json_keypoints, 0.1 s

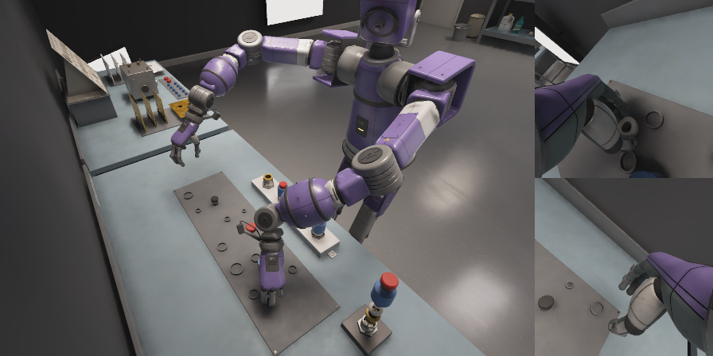R 592 -300 161, -1 0 -100, 98 17 -1, 50, tips 15 14 124, 23 79 126, 6 79 126, -10 40 66. L 598 228 21, 0 0 -100, -50 -87 0, 28, tips 15 -22 125, 24 -66 126, 6 -64 126, -10 -40 66. Base. Camera 814 573 789, -41 -64 -65, -83 55 -2
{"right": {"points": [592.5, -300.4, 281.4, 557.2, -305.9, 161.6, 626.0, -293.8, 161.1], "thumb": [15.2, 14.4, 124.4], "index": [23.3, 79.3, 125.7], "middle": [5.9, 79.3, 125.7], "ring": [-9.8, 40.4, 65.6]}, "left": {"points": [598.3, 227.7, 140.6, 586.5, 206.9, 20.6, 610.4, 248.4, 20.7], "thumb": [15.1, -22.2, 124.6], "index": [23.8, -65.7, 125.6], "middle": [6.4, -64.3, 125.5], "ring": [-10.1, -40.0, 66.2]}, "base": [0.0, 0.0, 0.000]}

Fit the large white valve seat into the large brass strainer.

{"right": {"points": [592.5, -300.3, 281.4, 557.1, -305.9, 161.7, 626.3, -293.7, 161.2], "thumb": [15.2, 14.5, 124.4], "index": [23.3, 79.3, 125.8], "middle": [5.9, 79.4, 125.6], "ring": [-9.8, 40.4, 65.7]}, "left": {"points": [598.3, 227.7, 147.6, 590.6, 214.0, 27.6, 606.3, 241.4, 27.7], "thumb": [15.1, -32.2, 122.6], "index": [23.0, -60.4, 124.8], "middle": [6.6, -63.7, 124.4], "ring": [-10.1, -40.0, 63.2]}, "base": [-0.1, 0.0, 0.000]}
